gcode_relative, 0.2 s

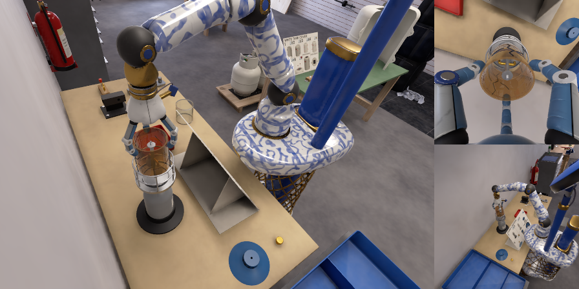R 558 98 384, 0 0 -100, 0 100 0, 86, tips 0 -50 146, 45 26 147, -45 25 146. Base. Camera 616 558 839, -35 -61 -71, -91 40 10

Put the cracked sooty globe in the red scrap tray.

G91 G1 X0.8 Y0.1 Z18.1 A0.0 B0.0 C0.0 S71.5
